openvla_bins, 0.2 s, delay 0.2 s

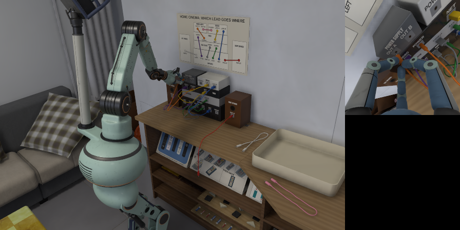R 53 -226 1942, 69 14 71, -13 99 -6, 7, tips 0 -18 147, 9 2 137, -8 2 136. Base. Camera 923, -7 -89 -45

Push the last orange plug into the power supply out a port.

128 128 128 127 128 129 0 128 128 128 128 128 128 128 128 128 128 128 128
